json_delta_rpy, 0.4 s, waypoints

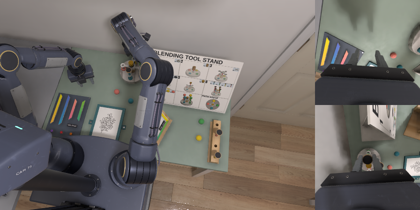R 597 -84 180, 1 -25 -97, -100 -2 0, 28. L 446 166 94, 0 0 -100, 44 -90 0, 48. Base. Camera -9 -276 1105, 36 6 -93, 17 -99 0

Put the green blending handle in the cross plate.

{"right": {"position": {"x": -2.3, "y": 0.0, "z": -15.1}, "rotation": {"roll": 0.0, "pitch": -0.4, "yaw": 0.0}, "grip": 0.21}, "left": {"position": {"x": -0.1, "y": 0.0, "z": 0.0}, "rotation": {"roll": 0.1, "pitch": 0.0, "yaw": 0.0}}, "base": {"forward": 0.2, "left": 0.1, "turn_left": 0.0}}
